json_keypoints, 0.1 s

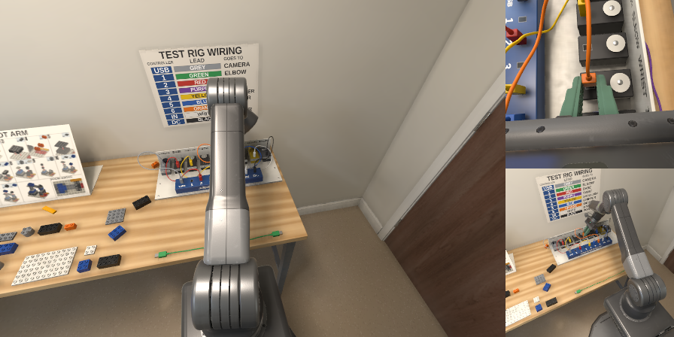R 715 -24 77, 1 63 -78, 100 -1 0, 16. Base. Head -12 44. Camera -86 -18 755, 70 -15 -70, -21 -98 0
{"arm": {"points": [713.5, -99.2, 170.4, 696.5, -23.6, 77.0, 732.5, -24.0, 77.1]}, "base": [0.0, 0.0, 0.000], "head": [-0.209, 0.769]}

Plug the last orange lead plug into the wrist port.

{"arm": {"points": [713.0, -98.5, 163.8, 704.0, -22.9, 70.5, 724.0, -23.1, 70.5]}, "base": [-0.1, 0.1, 0.000], "head": [-0.207, 0.767]}
